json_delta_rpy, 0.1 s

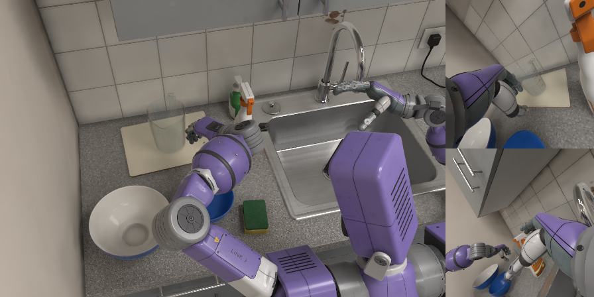R 492 -75 295, -17 96 -24, 89 25 38, 96, tips 15 -12 123, 21 106 124, 4 106 125, -13 107 122. L 576 296 165, 26 20 -94, -78 -53 -33, 36, tips 15 -21 124, 21 -72 125, 4 -72 125, -12 -72 122. Camera -269 437 1131, 64 -14 -76, -23 -97 0

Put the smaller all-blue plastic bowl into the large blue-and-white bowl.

{"left": {"position": {"x": -19.7, "y": -9.3, "z": -6.8}, "rotation": {"roll": 0.2, "pitch": -0.3, "yaw": 3.3}}}
